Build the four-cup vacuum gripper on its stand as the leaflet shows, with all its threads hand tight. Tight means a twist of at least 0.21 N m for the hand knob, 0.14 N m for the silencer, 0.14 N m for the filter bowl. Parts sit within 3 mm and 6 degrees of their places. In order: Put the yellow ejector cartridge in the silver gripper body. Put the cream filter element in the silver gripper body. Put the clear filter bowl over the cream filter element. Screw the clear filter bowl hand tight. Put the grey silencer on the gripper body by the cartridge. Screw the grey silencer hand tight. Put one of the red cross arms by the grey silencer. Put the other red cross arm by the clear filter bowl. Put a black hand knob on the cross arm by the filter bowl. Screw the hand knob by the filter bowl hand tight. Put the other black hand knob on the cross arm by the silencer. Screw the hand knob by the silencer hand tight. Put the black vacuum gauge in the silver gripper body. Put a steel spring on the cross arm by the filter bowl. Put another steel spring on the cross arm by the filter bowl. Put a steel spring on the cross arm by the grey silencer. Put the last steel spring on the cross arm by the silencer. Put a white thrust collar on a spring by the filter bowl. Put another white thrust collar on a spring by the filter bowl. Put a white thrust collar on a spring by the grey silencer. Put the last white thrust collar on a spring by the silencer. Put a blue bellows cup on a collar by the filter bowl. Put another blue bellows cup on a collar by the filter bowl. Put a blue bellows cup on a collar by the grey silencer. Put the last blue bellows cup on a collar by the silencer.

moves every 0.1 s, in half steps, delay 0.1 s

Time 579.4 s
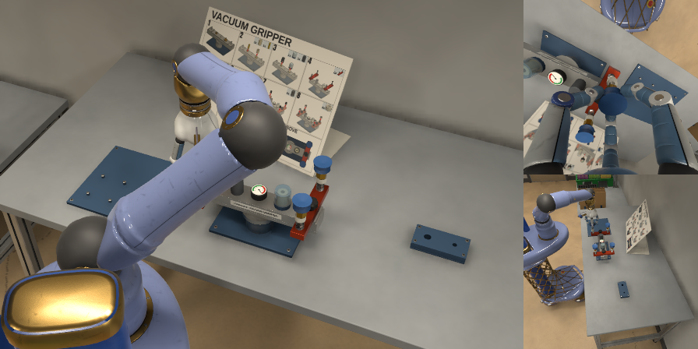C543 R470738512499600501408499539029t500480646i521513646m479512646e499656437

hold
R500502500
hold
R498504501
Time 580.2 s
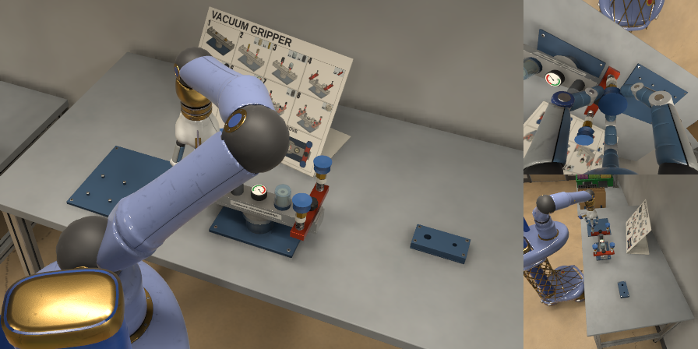C543 R470740512498600502408497539029t500480646i521513646m479512646e500657436

R500504500
R500504500
R500504500
R500504500
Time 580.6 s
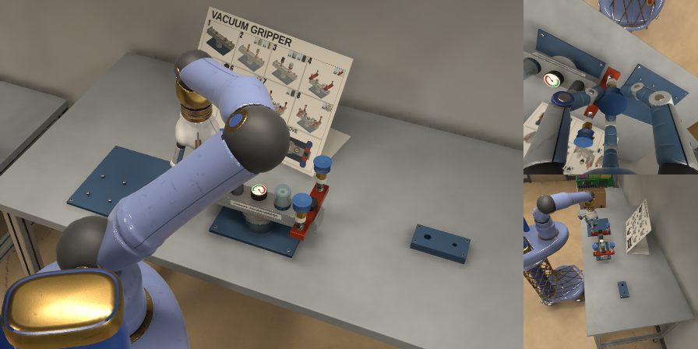C543 R470741512498600502408497539029t500480646i521513646m479512646e500657436

R500506500
R500506500
R500504500
R500504500
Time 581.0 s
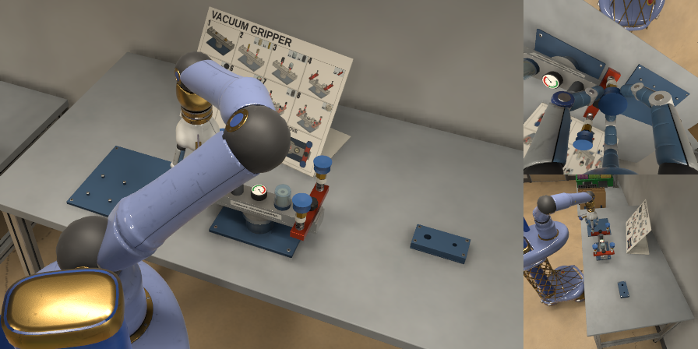C543 R470742512498600502408497539029t500480646i521513646m479512646e500657436

R500504500
hold
R500502500
R500504500
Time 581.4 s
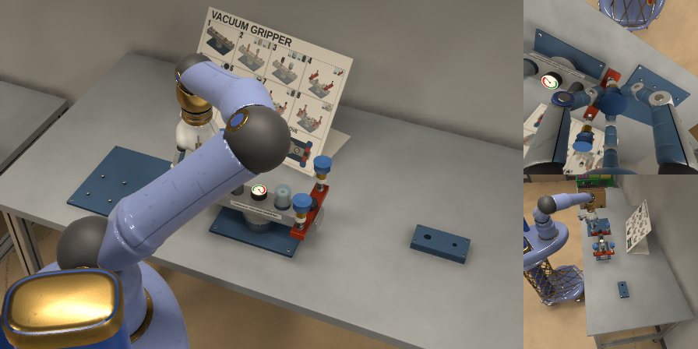C543 R470743512498600502408497539029t500480646i521513646m479512646e500657437

hold
R500504500
R500504500
R500506500
hold
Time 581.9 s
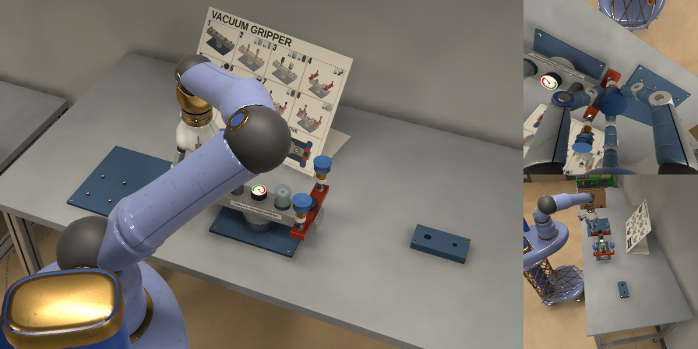C543 R470743512498600502408497539029t500480646i521513646m480512646e500658437

R500500500
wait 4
Rm517492493
hold
R502500499
hold
R500498500
R500496500
R500496500
hold
R500494500
hold
R500500500
hold
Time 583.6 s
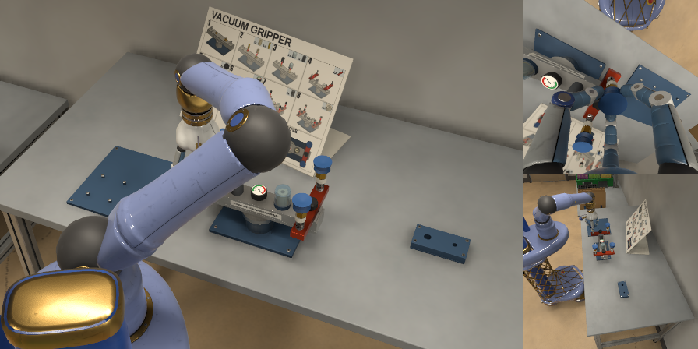C543 R470743512498600502408497539029t500480646i521513646m479512646e500657437

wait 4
Rt500509496i487492494m514493494
Rt500503499i495497498m505497498
Rt500499500i501500500m499500500
Rt500499500i501501500m499501500
Rt500498500i501501500m499501500
Rt500498500i502501500m499501500
Rt500494500i504502500m496502500
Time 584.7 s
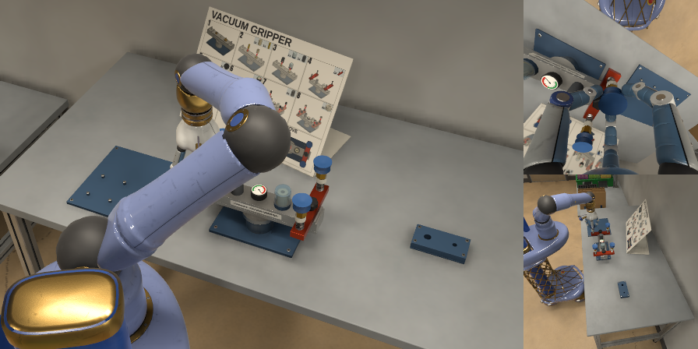C543 R470743512498600502408497539034t500478647i523514646m477513647e500657437

Rt500488500i509505500m491505500
Ri507504500m493504500
Ri504502500
hold
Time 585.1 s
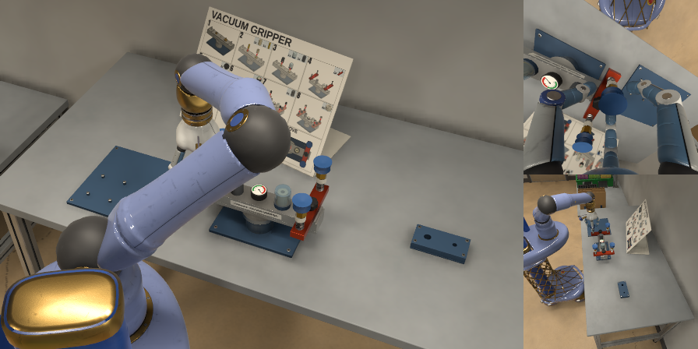C543 R470743512498600502408497539052t500466647i530518647m470517647e500657437

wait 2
R498494501
R500490500
R500482500
R500476500
